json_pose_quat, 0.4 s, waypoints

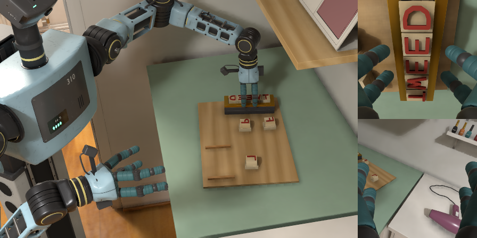R 465 -136 361, 53 85 -7, 83 -49 28, 112, tips 19 -66 131, 19 66 131, -19 66 131, -19 -66 131. L 390 566 57, 1 0 -100, -44 90 0, 63, tips 19 40 125, 19 -39 126, -19 -39 126, -19 39 125. Base. Camera 996 -806 1141, -43 66 -61, 87 49 -8
{"right": {"position": [0.465, -0.136, 0.361], "rotation": [0.245, -0.583, -0.441, -0.637], "gripper": 0.112, "thumb": [0.019, -0.066, 0.131], "index": [0.019, 0.066, 0.131], "middle": [-0.019, 0.066, 0.131], "ring": [-0.019, -0.066, 0.131]}, "left": {"position": [0.390, 0.566, 0.057], "rotation": [0.006, -0.227, 0.974, 0.000], "gripper": 0.063, "thumb": [0.019, 0.040, 0.125], "index": [0.019, -0.039, 0.126], "middle": [-0.019, -0.039, 0.126], "ring": [-0.019, 0.039, 0.125]}, "base": [0.000, 0.000, 0.000]}

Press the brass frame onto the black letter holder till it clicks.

{"right": {"rotation": [0.244, -0.583, -0.442, -0.637]}, "left": {"position": [0.383, 0.558, 0.126], "rotation": [0.005, -0.227, 0.974, 0.000], "gripper": 0.112, "thumb": [0.019, 0.064, 0.132], "index": [0.019, -0.065, 0.131], "middle": [-0.019, -0.066, 0.131], "ring": [-0.019, 0.065, 0.132]}}
